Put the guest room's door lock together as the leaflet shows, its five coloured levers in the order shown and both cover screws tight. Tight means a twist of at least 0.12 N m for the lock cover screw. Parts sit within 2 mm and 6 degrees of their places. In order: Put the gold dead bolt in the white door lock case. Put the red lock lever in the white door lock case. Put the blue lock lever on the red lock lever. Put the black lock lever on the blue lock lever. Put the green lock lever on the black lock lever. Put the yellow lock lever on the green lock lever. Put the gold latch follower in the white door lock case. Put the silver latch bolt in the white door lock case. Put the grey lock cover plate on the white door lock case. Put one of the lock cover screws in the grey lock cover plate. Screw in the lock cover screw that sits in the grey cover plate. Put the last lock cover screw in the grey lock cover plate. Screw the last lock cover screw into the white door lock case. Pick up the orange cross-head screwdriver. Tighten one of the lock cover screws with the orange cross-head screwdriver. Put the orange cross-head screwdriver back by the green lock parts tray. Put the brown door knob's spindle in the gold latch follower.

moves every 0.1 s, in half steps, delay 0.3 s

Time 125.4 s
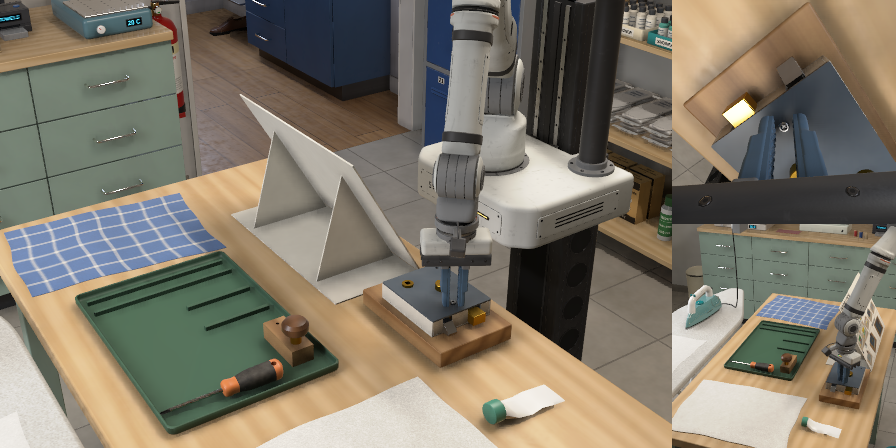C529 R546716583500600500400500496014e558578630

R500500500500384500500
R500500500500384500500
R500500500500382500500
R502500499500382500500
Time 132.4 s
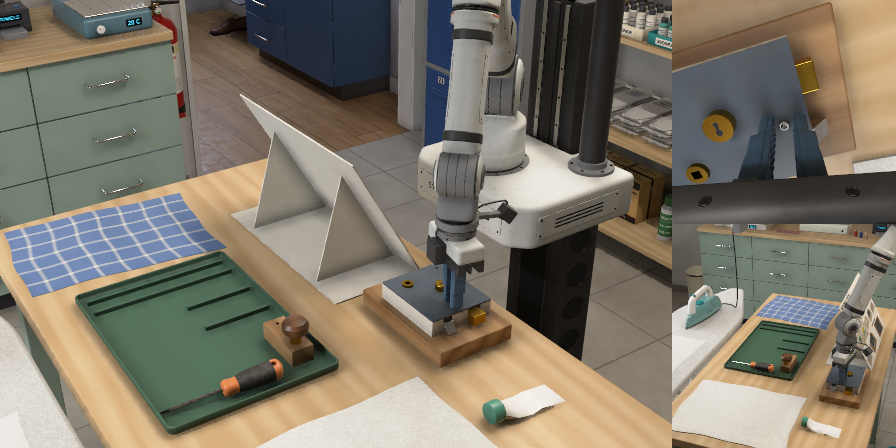C529 R546716583500600500545500411014e558577630

R500500500498382501500
R500500500500384500500
R500500500501384502500
R500500500501382502500
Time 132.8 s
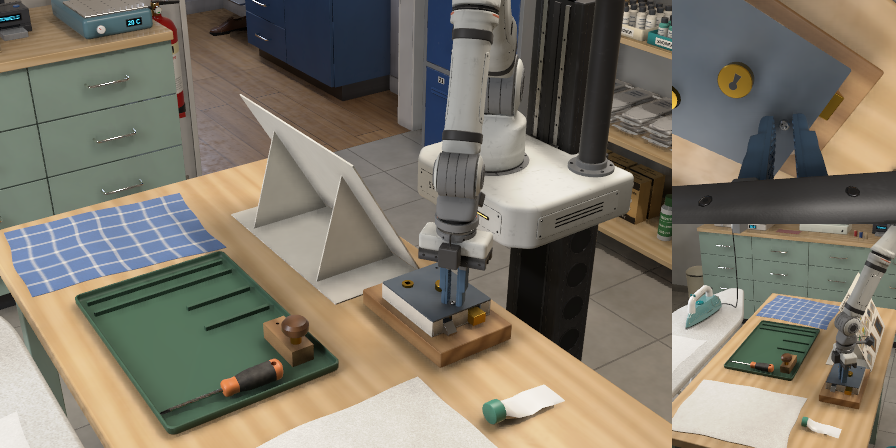C529 R546715583500600500596500472014e558577630

R501500502501382502500
R500500500500384500500
R500504500498384501500
R500504500498408501500
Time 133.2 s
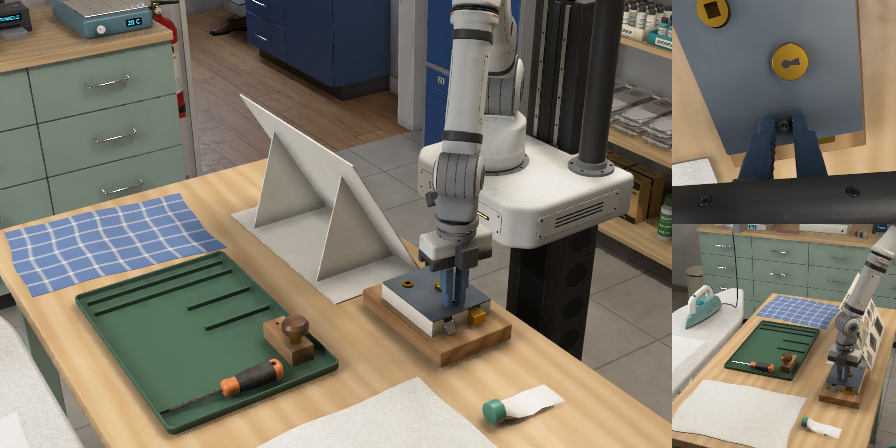C529 R546716583500600500586500551014e558577630

R501502502501450502500
hold
hold
hold
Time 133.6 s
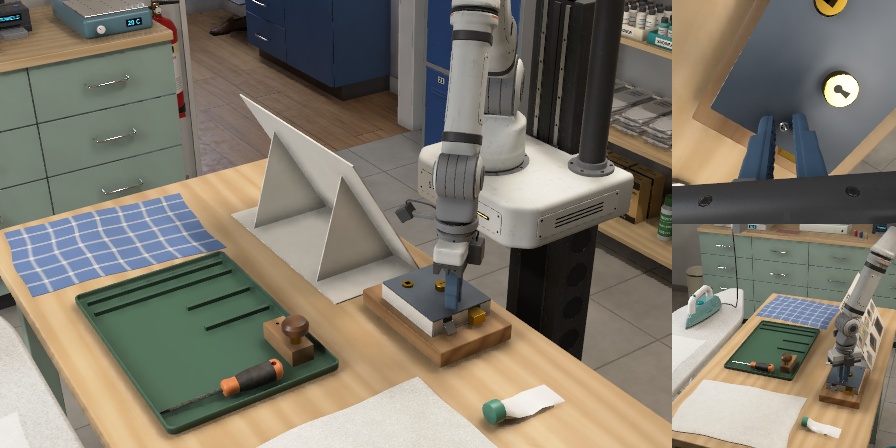C529 R546716583500600500526500596014e558578630

R500500500499500498486
hold
hold
hold
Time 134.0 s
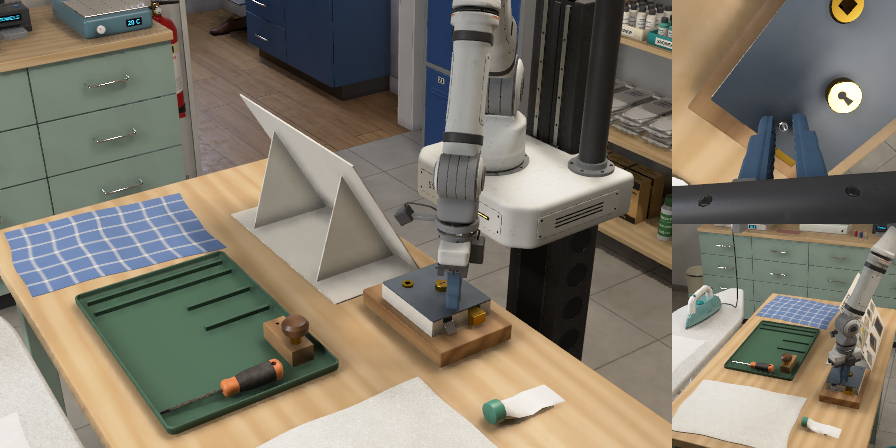C529 R546716583500600500520500598014e558578630

hold
hold
R500500500500526500500
R500500500500570500500
R500500500500602500500
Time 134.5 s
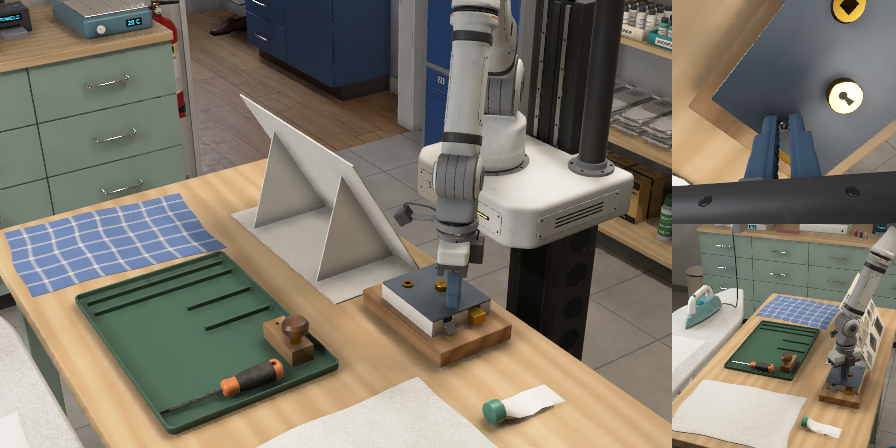C529 R546716583501600500520500598008e558578630

R500500500500614500500
R500500500499616498500
R501500502499618498500
R501500502501618497500
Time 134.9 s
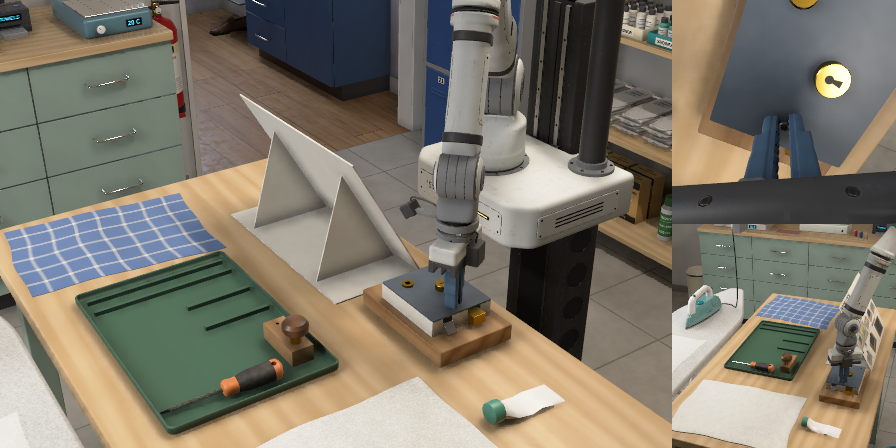C529 R546716583500600500565500576008e558578630

R501498502501618497500
R501498502501618497500
R501498502501618497500
R501498502501616497500
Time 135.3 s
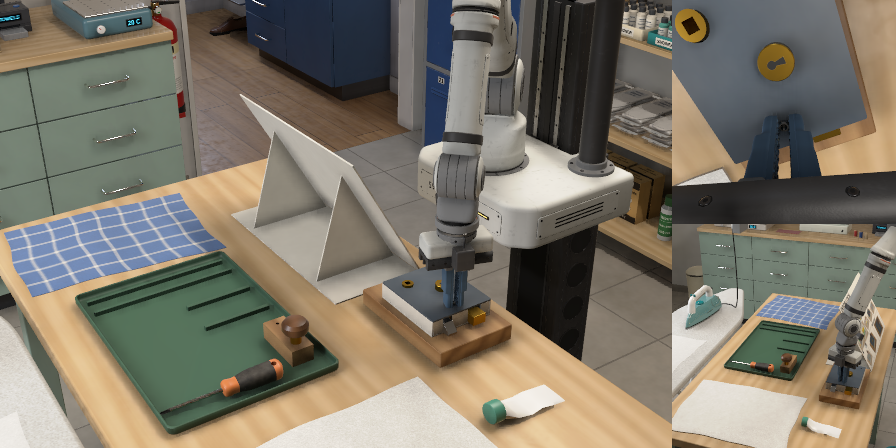C529 R546716583500600499599500515008e558578630

R501498502499616498500
R501498502499618498500
R501498502501618497500
R503498501501618497500
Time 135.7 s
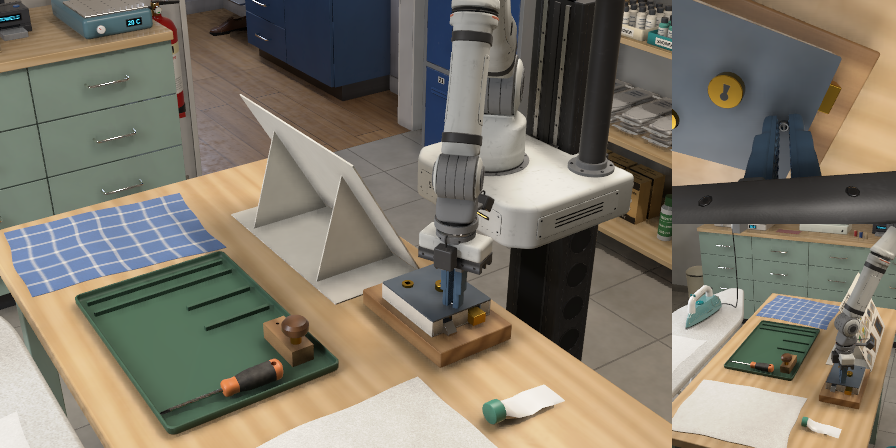C529 R546716583500600500578500438008e558578630

R503498501502616499500
R503498501500616500500
R503498501499618498500
R502498499499618498500
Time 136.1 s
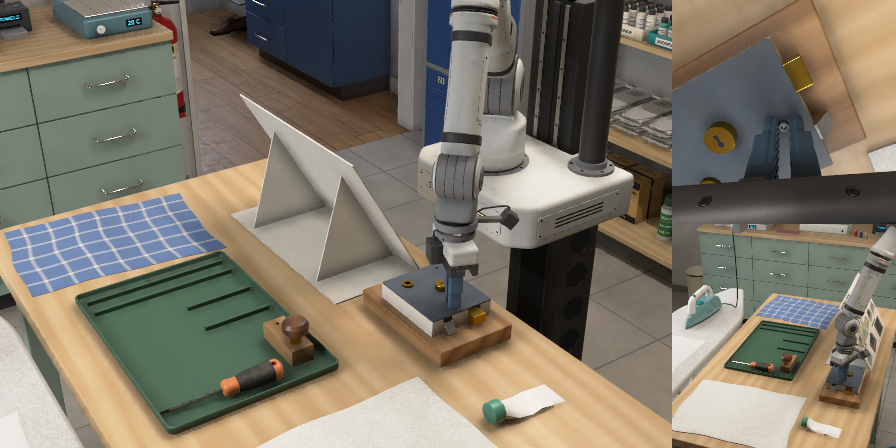C529 R546716583500600500507500400008e558578630

R502498499499618498500
R502498499499616498500
R502498499499616498500
R502498499499592498514
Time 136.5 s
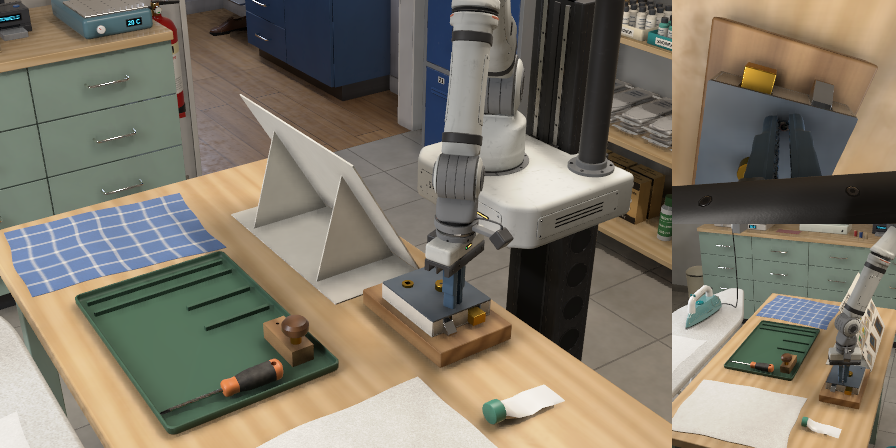C529 R546716583500600500432500427008e558578630

R502498499500550500505
hold
hold
R498498501500474500500
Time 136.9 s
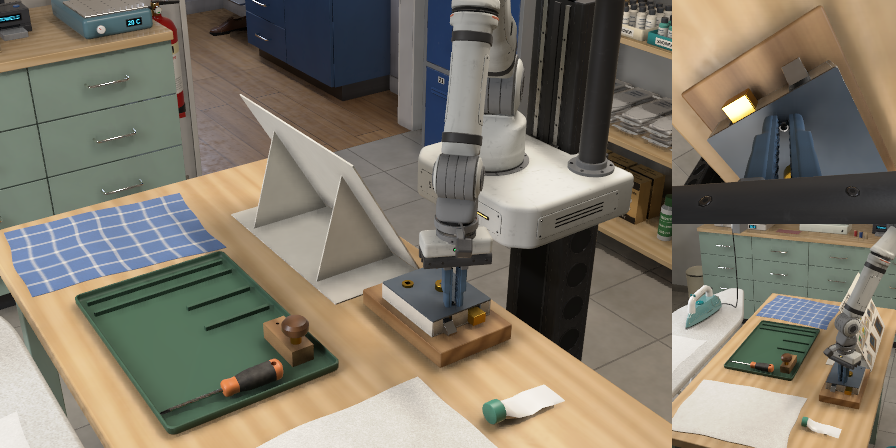C529 R546716583500600500400500494008e558578630

R498496501500432500500
R500496500500398500500
R500498500500384500500
R500498500498382501500
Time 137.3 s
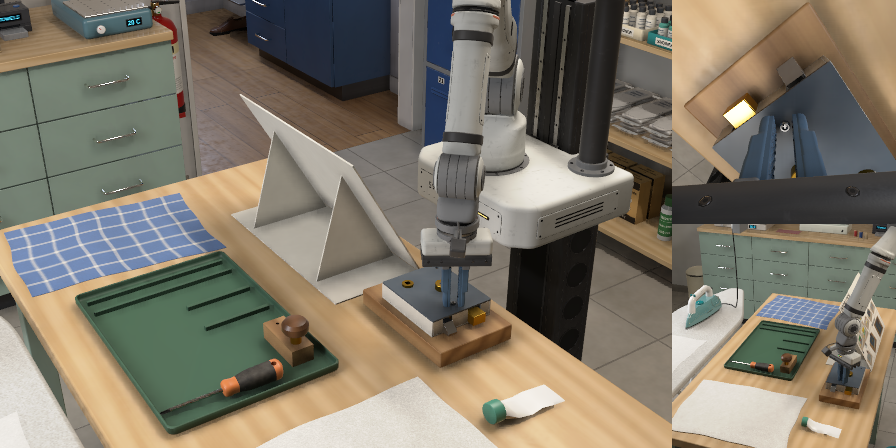C529 R546716583500600500400500496013e558578630

R500498500499384503500
R500500500501384502500
R500500500501382502500
R500500500500382500500
